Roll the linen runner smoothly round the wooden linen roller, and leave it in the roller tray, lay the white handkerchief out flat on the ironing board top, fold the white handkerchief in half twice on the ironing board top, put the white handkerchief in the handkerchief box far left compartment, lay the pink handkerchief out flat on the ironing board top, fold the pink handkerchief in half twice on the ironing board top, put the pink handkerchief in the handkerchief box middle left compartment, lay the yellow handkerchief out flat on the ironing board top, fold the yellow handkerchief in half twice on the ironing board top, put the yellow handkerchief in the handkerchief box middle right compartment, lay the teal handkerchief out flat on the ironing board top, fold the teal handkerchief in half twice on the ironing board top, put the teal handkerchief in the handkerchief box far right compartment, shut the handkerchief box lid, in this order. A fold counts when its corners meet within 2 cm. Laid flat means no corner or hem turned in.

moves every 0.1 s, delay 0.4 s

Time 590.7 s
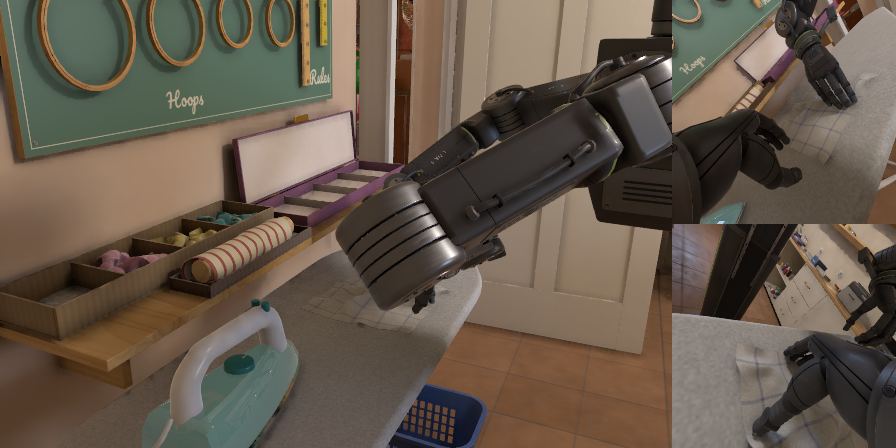C517 R539617516501600497526497403081t513487602i518588605m503589605r489588603l476587587e589535559 L527599469485597521556526421034t512484604i517438605m503438605r489437602l477435592e514543376

R501478504499501500500i500498500r500498500l500499501 L491492506i500499500
R500480505498506500500m500497500 L490494506500499499500
R500483507496513501500t500501500i500498500m500497500r500498500 L489495507499499499500m500499500
R500485508495518501500t500504501i500497501m500499500r500499500l500498501 L487496508499498499500
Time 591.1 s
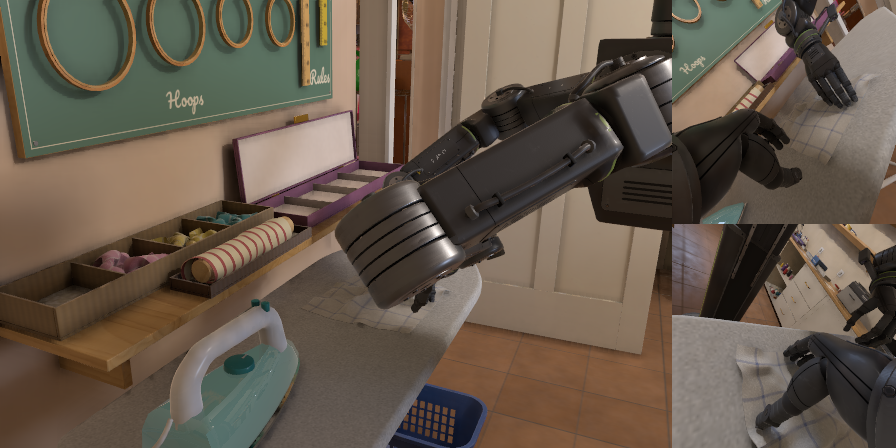C517 R539615516501600497526497403081t512494604i518586605m503588605r489587602l476586587e590534560 L527598469485597521556526421035t512484604i517437605m503437605r489436602l477435592e513543376

R500486511494520502500t500502500i500498500m500497500r500497500 L487496508498498499500l500499500
R500486512493521502500t500504500i500497500m500499500l500498501 L487497509498498498500
R499487514493521502500t500510501i500494501m500497500r500497500l500498501 L486497509498498498500t501501500e493491510
R498488515493522502500t500501500i500499500m500499500 L485498509
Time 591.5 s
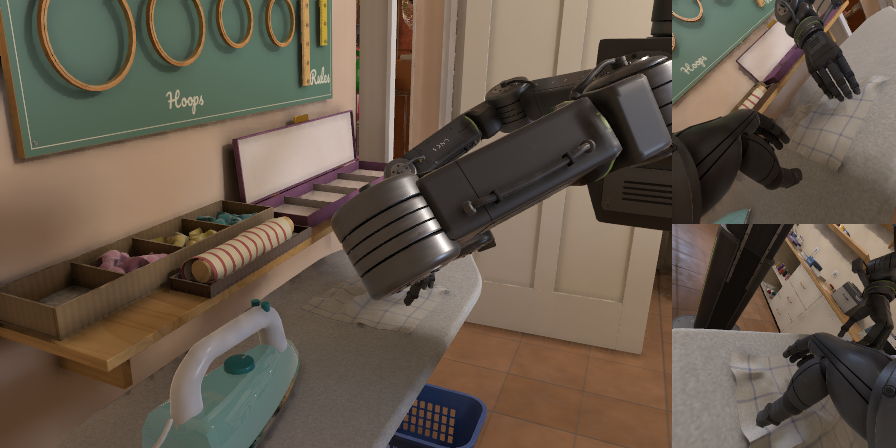C517 R539609517501600495521495402077t512495604i518584605m503585605r489585602l476585588e592531562 L524596471485597520556525421036t512485604i517436605m503436605r489436602l477434592e512541377

R498489516493522502500t500508500i500495500m500496500r500498500l500498501 L485498509498498499500i500499500r500499500
R498490516493522502500t500497499i500501499m500498500r500498500 L484499509498498499500t500501500
R497491516493521502500t500503500i500498500m500498500r500497500l500498501 L484499510498498499500m500499500
R497492516493521502500t500497499i500501500m500498500 L484500510498498499500
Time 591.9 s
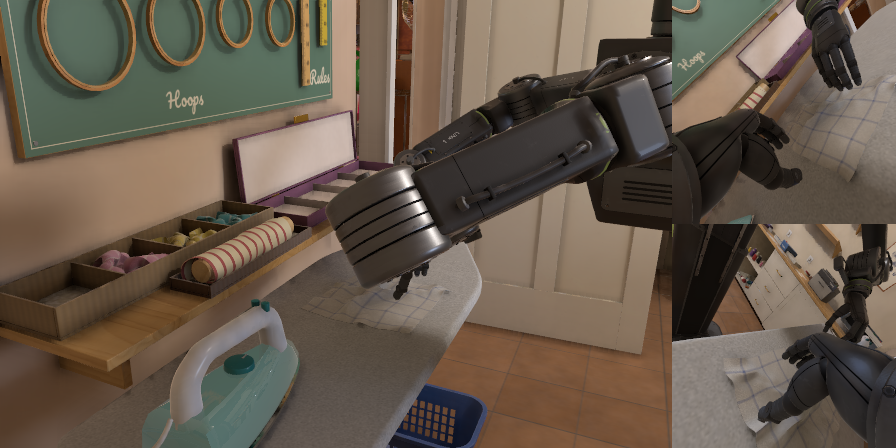C517 R539604521497599489500489401068t512500605i518579605m503583605r489582602l476582589e600530567 L519595474487597518558522422037t512485604i517436605m503436605r489436602l477433592e511539379

R496492517493521502500t500499500i500499500m500497500r500497500l500498501 L484500509498498499500l500499500
R496492517493522502500t500502500i500498500m500499500 L485500509498498499500
R495494516493522502500t500510500i500494500m500498500r500497500l501497501 L485499509498498498500
R495495515493522502500t500501500i500499500m500499500 L485499509
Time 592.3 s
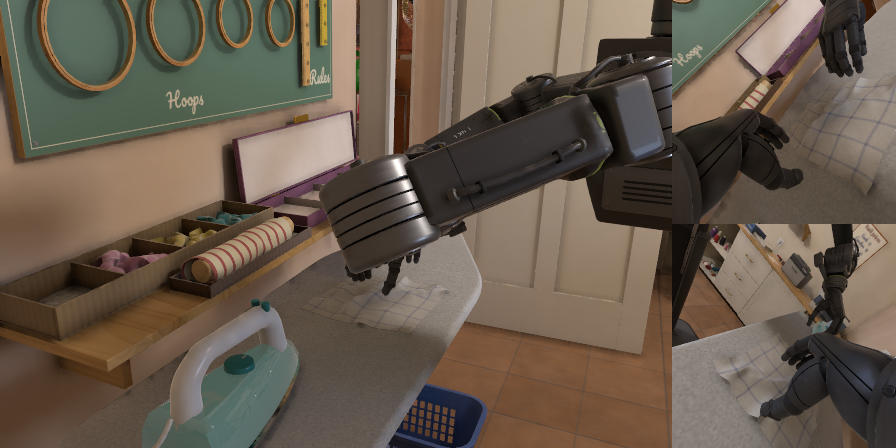C517 R538601525492598483477481404063t512503605i518577605m503580605r489579602l476580590e608529570 L514594477488598516560520423038t513486604i517435605m503435605r489435602l477433592e509537382

R494496514494522502500t500509500i500495500m500496500r500498500l500497501 L485499509499498498500t500501500i500499500r500499500
R493496512494521502500t500497500i500501500 L484500509498498499500e495493511
R493497509494521501500t500498500i500499500r500498500 L485500509498498499500
R492498508496522500500m500498500l500499500 L485501508498498499500
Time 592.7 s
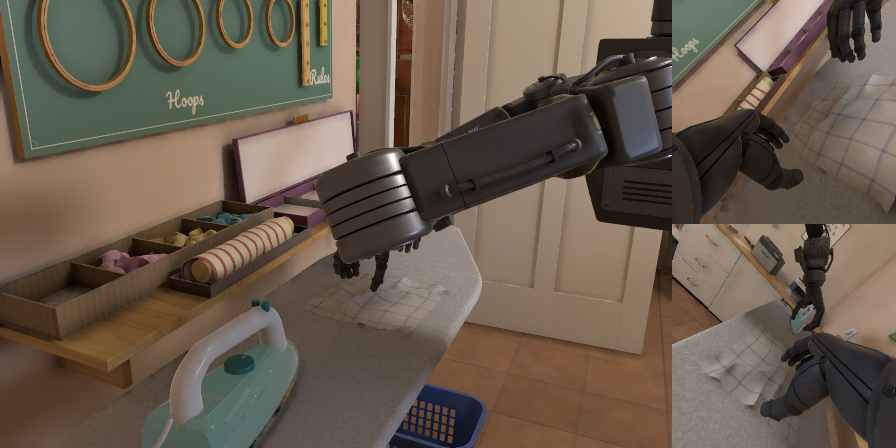C517 R536598531486597478457474414058t513506605i518575605m503578605r489576602l477578591e615530572 L509594480489599513562517423039t513486604i517435605m503435605r489435602l477433592e508536385

R491499507498522498500t500499500i500499500m500498500r500498500l500499500 L485500508m500499500
R490500507501522495500t500506500i500497500 L486500508499498499500
R490501506502521494500t500500499i500499500m500498500l500499500 L486501508499498499500
R489501506502521494500t500504500i500497500m500498500r500499500 L486502508498498498500
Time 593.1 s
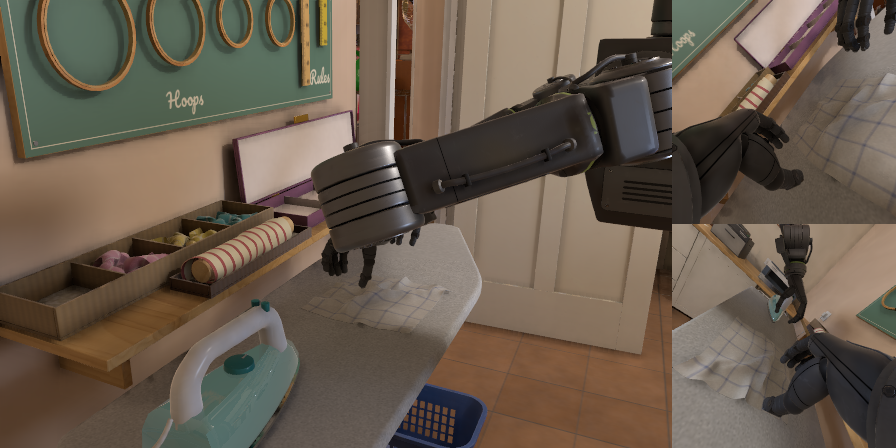C517 R533596535479595476439468427053t512508605i518573605m504574605r489574602l477575592e621530572 L504594483491599511564515424040t513487604i518435605m503435605r489434602l477433592e507534388

R489501506502521494500t501508500i500494500m500496500r500498500l500499500 L487502509l500499500
R489500506502522494500t500499500i500499500m500499500l500499500 L488501509498498499500
R489500506502522494500t500499500l500499500 L487501510499498499500
R488500508502522494500t500496500l500499500 L487502510499498499500
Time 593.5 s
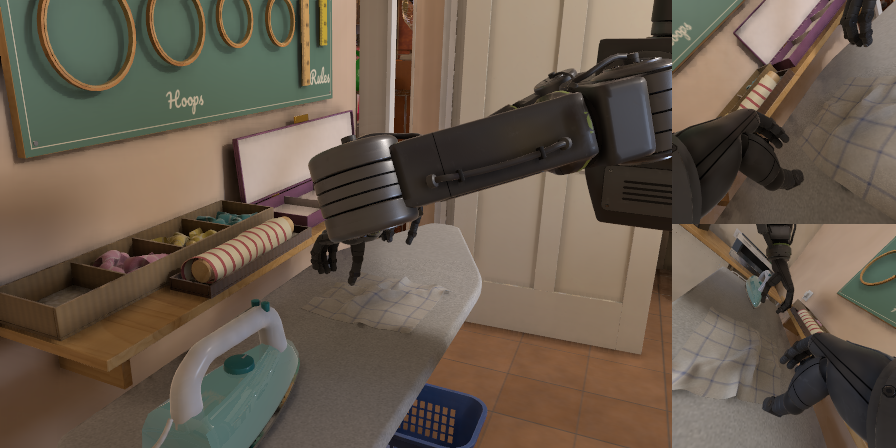C517 R530596537478595480423470444049t512510605i518571605m504572605r489572602l477574592e620526573 L500594485492599509565513425040t513487604i518434605m503434605r489434602l477433592e506533391

R488500509503522494500t500499500m500499500r500499500l500499500e462462484 L488502510499498499500
R488501510503522493500e469473485 L488502510498498499500
R488502509503522493500t500501500i500499500m500498500r500498500l500499500e474483487 L489502510498498499500t500501500i500499500r500499500
R489503509503522492500t500505500i500497500m500499500l500499500e476488487 L489503510
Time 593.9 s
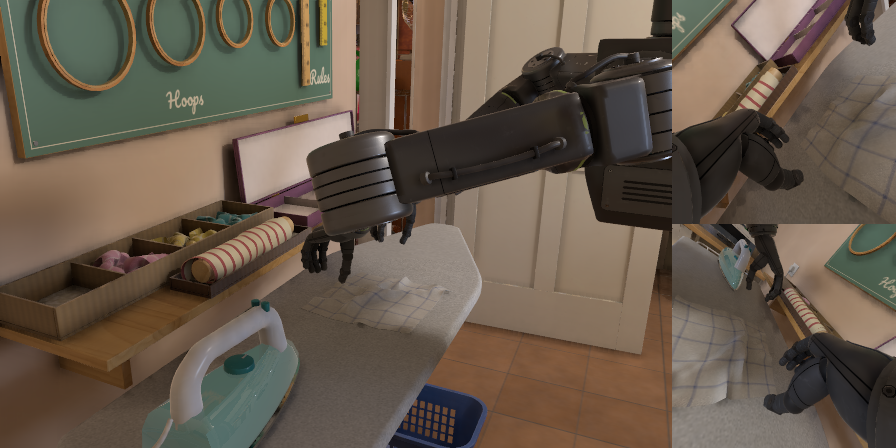C517 R526597539480597486410476463046t513511605i518568605m504570605r489570602l477572592e612515572 L496594488493600507567510426040t513487604i518434605m503434605r489434602l477432592e505533395

R488502508503522492500t500501500i500498500m500499500l500498500e477490487 L488503509499498499500
R487503507503521492500t500506500i500497500m500498500r500499500l500499500e476492486 L487503509499498498500
R487502506503521493500t500500499i500499500m499500500r500499500l500499500e475492485 L486503509
R487502506502521493500t500499500m500499500r500499500e475493484 L486503510499498499500
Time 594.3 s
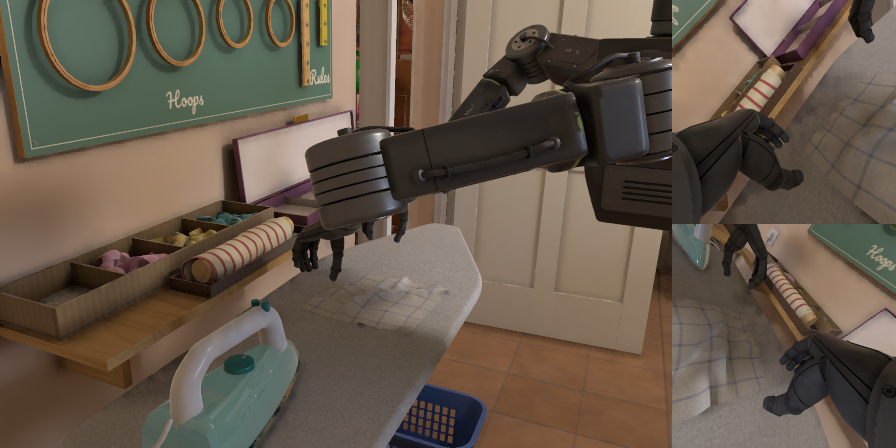C517 R522597542484598492403483484047t513510605i518569605m504569605r489569602l477571592e602505568 L492595491495600505569507428040t513487604i518434605m503434605r489434602l477432592e504533399

R488501506502521494500e476494484 L487503509499498499500
R491501504502515495500e482496488 L491503506
Re489498492
R498500500501504499500 L499501501
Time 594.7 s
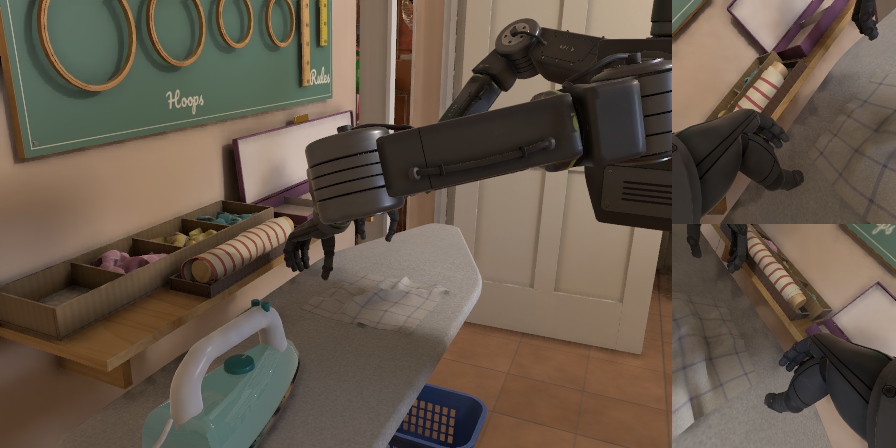C517 R518598545492600498401492509040t513514604i518566605m503568605r489568602l477569592e593502562 L487596495497600504570505429041t513488604i518434605m503434605r489433602l477432592e504532404

hold
hold
hold
hold
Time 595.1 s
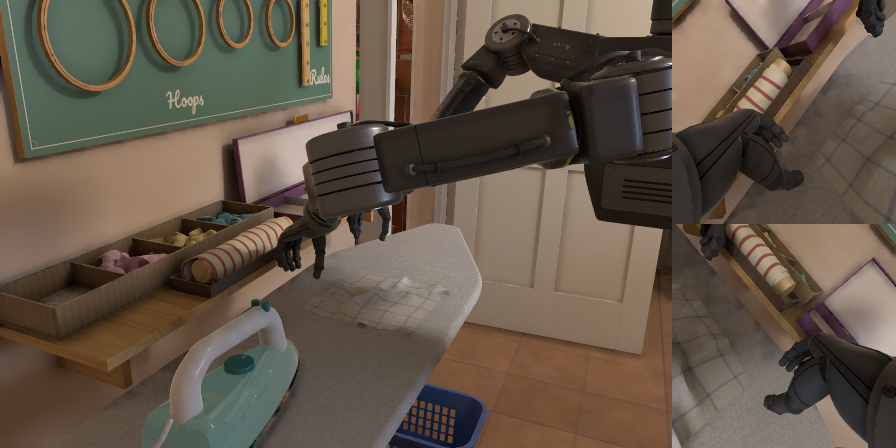C517 R515598547496600500403496524042t513512605i518566605m504567605r489568602l477569592e589501560 L484596497498600503571504430041t513488604i518434605m503434605r489433602l477432592e504532406

Re507511507
Re516522515
R501501500e523534520
Re527542521
Re528545519
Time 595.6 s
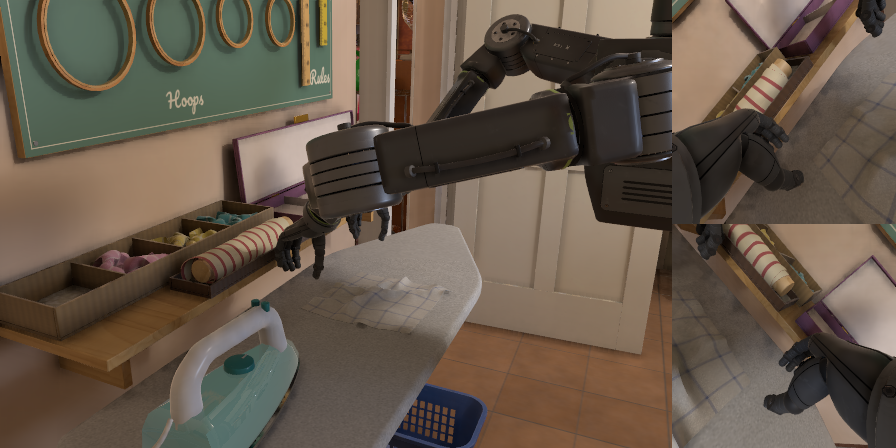C517 R515598547496600501403496525042t513512605i518566605m504567605r489568602l477569592e589501559 L484597497498600503571504430041t513488604i518434605m503434605r489433602l477432592e504533406

Re528548515 Le499497502
Re527549511
Re525550507
Re523550503
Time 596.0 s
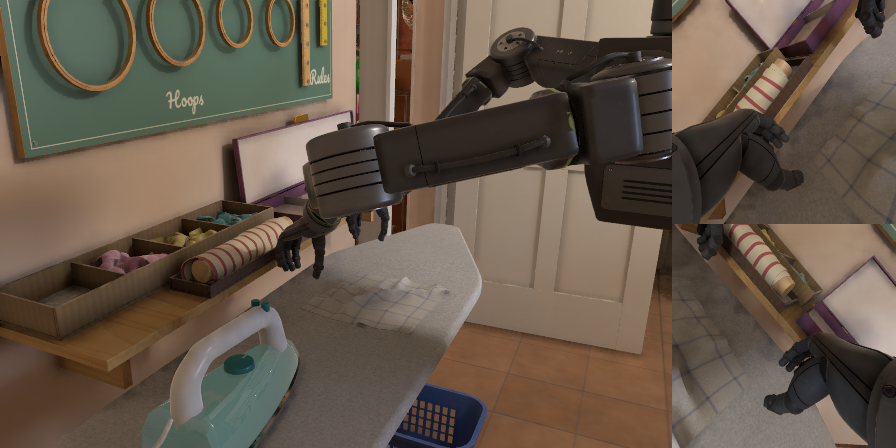C517 R515598546497600501403496525042t513512605i518566605m504567605r489568602l477569592e594509564 L484597497497600503571504430041t513488604i518434605m503434605r489433602l477432592e504532406

Re518541500
hold
hold
hold
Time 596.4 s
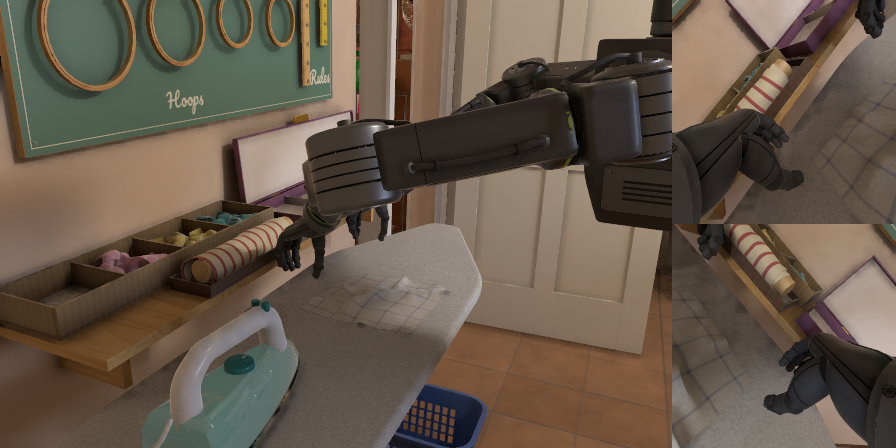C517 R515598546497600501403497525042t513512605i518566605m504567605r489568602l477569592e602523568 L484596497497600503571504430041t513488604i518434605m503434605r489433602l477432592e504532406

hold
hold
hold
R502507495500501500500 L503507501499499500500
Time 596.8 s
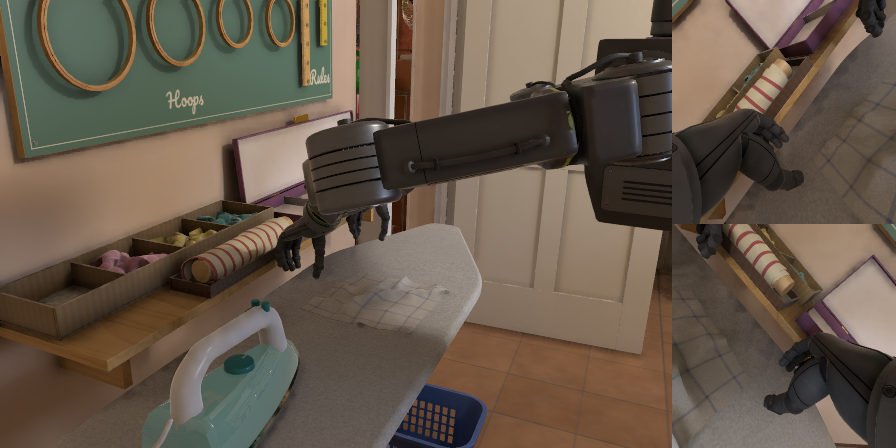C517 R515598547497600501403497525042t513512605i518566605m504567605r489568602l477569592e606533568 L484596497497600503571504430041t513488604i518434605m503434605r489433602l477432592e504532406

R502513492500502500500 L506514502499498500500
R502518488500503500500 L508521503499497500500
R502521486500503500500 L509524504500497500500
R503522486500503500500 L510524504500497500500
R503523485500503501500 L511524504500497500500
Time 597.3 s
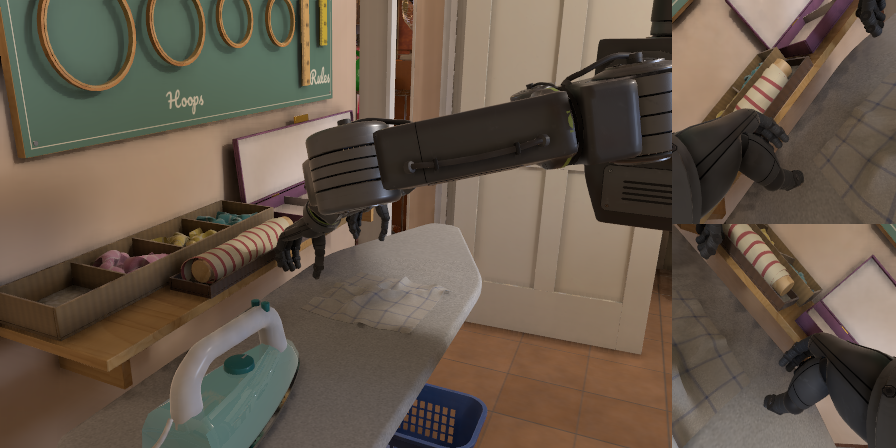C517 R515598547496600501403496526042t513512605i518566605m504567605r489568602l477569592e607534568 L484597497497600503571504430041t513488604i518434605m503434605r489433602l477432592e504532407

R503523486500503501500 L510523503500497501500
R502523486500503501500 L511523503500497501500
R502524487500504500500 L510523503500497501500
R502522488 L508522503500497500500
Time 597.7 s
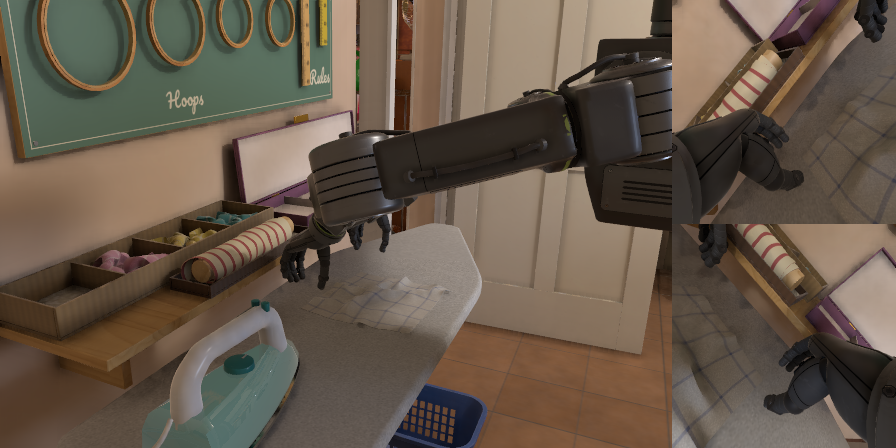C517 R515604543497600501404497528042t513512605i518566605m504567605r489568602l477569592e605538567 L487603498498600502573503432041t513488604i518434605m503434605r489433602l477432592e505536409

R502517491500503500500 L506516502
L504510501
hold
hold
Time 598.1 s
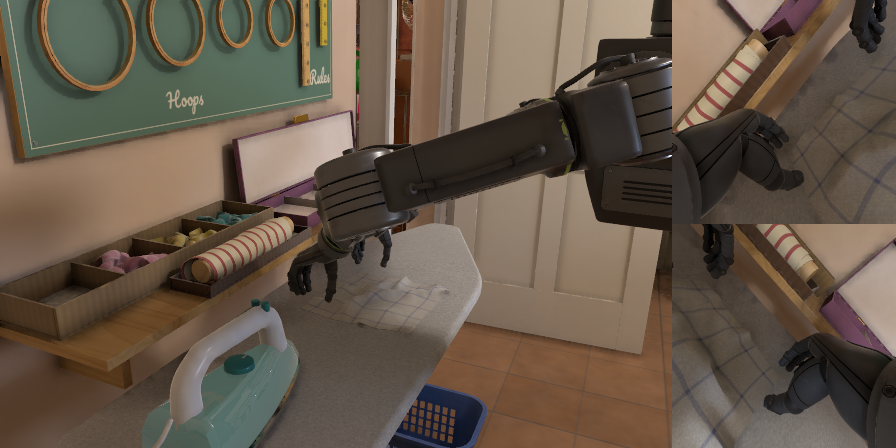C517 R516611539496600501405496532042t513512605i518566605m504567605r489568602l477569592e604543564 L489610499497600502576503435041t513488604i518434605m503434605r489433602l477432592e506541412

hold
hold
hold
R501502500 L501502500
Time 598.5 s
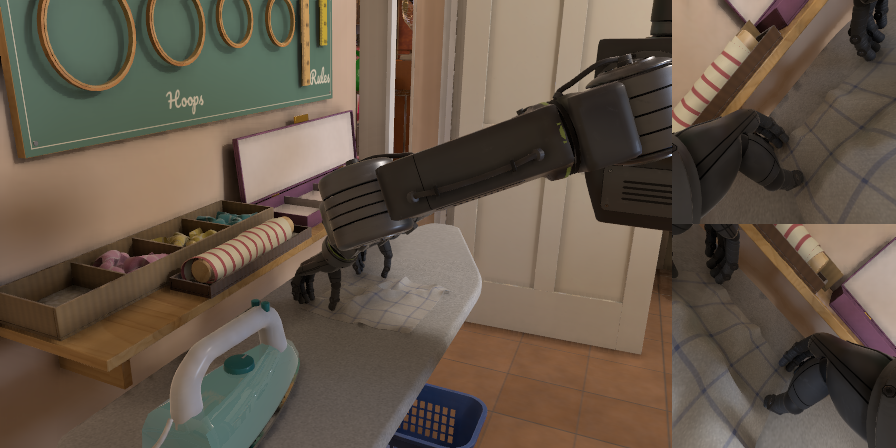C517 R516615537496600501406496534042t513512605i518566605m504567605r489568602l477569592e603546563 L491614500497600501577503436041t513488604i518434605m503434605r489433602l477432592e508544413

R501503500 L501503500
R501504499 L501504500
R501504499 L501504499
R501504499 L501504499
R500504500 L500504499
R498504502 L499504499
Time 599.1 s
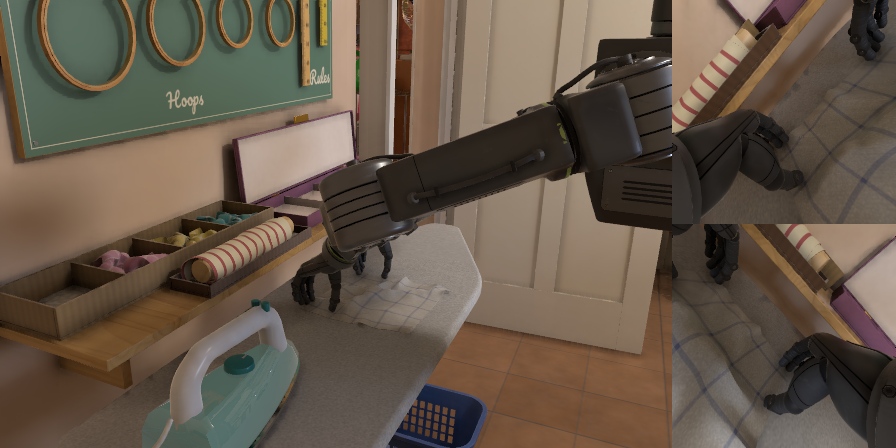C517 R516615537496600501406496534042t513512605i518566605m504567605r489568602l477569592e603546563 L491615500497600501577503436041t513488604i518434605m503434605r489433602l477432592e508544413

R496504504 L497504499
R494503506 L496504499
R494503507t500502500 L496503499
R493503507 L496503499
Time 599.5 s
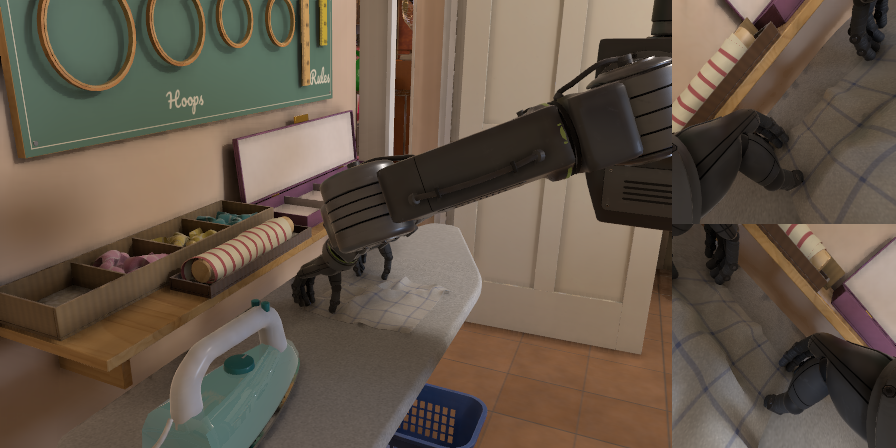C517 R516616537496600501406496534042t513512605i518566605m504567605r489568602l477569592e603546562 L491615500497600502577503436041t513487604i518434605m503434605r489433602l477432592e508544414

R493503507t498506499 L495503499
R493503507t498507499 L495503499t497499501
R493502507t497508499 L495503499
R494502506t498507500 L495503499t496497500
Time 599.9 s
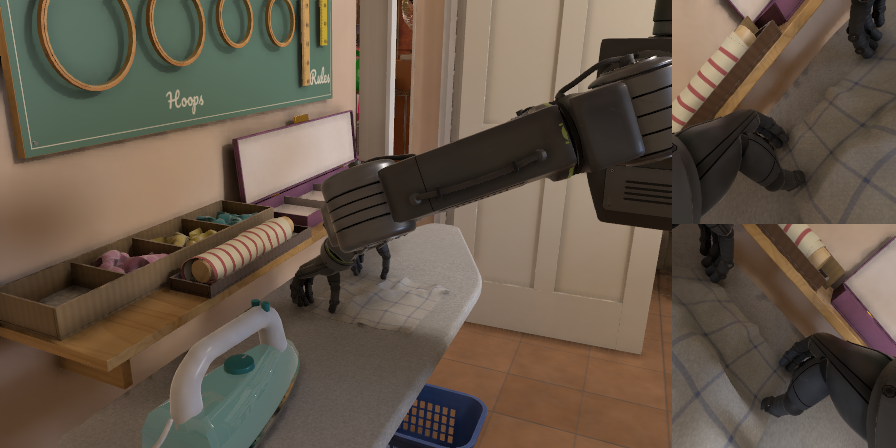C517 R515616539497600501406497534047t514508605i518566605m504567605r489568602l477569592e602546562 L490615500498600501577503436043t515489604i518434605m503434605r489433602l477432592e508544414

R495502506t498507500 Lm500501500r500501500l500501500
R496502504 Lt498489499i500505500m500503500r500506500l500506500
Lt499479497i500509499m500505499
L498503499t500476495i500511498m500506498
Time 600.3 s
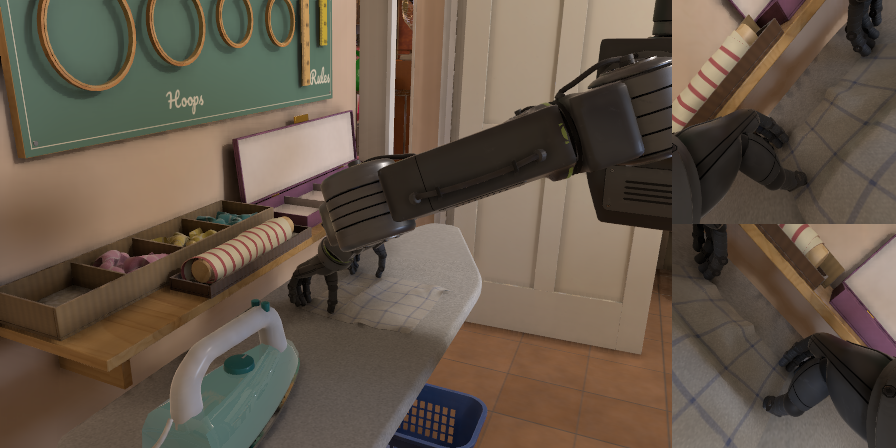C517 R513616540497600501406497534043t513511604i518566605m504567605r489568602l477569592e601546562 L489615500498600501577503436045t515491605i518434605m503434605r489433602l477432592e508544414

Lt499484497i500508499m500506499r500505500l500505500
Lt498514502i500492502m500495501r500494500l500494500
Rt499503500 Lt498518503i500489502m500492501
Lt499517502i500489501m500491501
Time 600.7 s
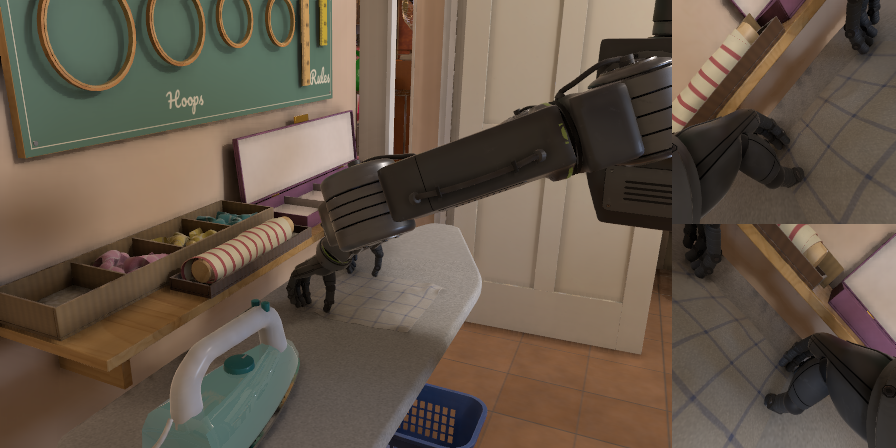C517 R512616541497600501406497534041t513513604i518566605m504567605r489568602l477569592e600546561 L488616500498600501577503436029t515480604i518440604m503437605r489438602l477437592e508544414

R501501500 L501501499t499513501m500497501
R501496500t499502500 L501496499t499511501i500499500m500500501
R501491501 L501490499t499510500m500501500
R500485501t499500500 L500484499t499508500
